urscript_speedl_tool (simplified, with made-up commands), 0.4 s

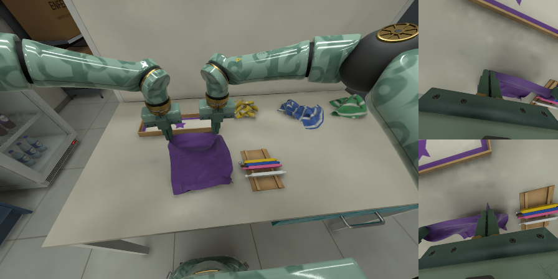R 23 372 372, 0 100 0, 100 0 10, 2. L -145 375 345, 0 100 0, 98 0 20, 2. Base. Head -6 49. Camera 1308, 0 75 66, 100 0 0

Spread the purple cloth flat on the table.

right: speedl(in_tool([-0.082, -0.005, -0.156, 0.00, 0.00, 0.00]), a=5)
right: rq_move(255)
left: speedl(in_tool([-0.072, -0.017, -0.159, 0.00, 0.00, 0.10]), a=5)
left: rq_move(255)
set_base([0.000, 0.000, 0.000])
set_head([0.00, 0.00])
